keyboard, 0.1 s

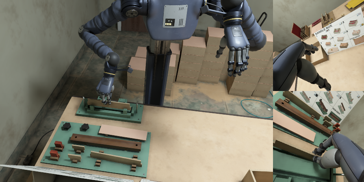R -122 802 854, -1 100 0, -33 0 -95, 0, tips 16 37 125, 25 51 126, 7 54 125, -10 43 56, -22 41 51. L 338 439 683, 0 100 0, -14 0 99, 96, tips 15 12 123, 21 -106 124, 4 -106 125, -13 -107 122, -28 -104 102. Base. Camera 902, 2 65 76, 100 -3 0

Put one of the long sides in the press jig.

-
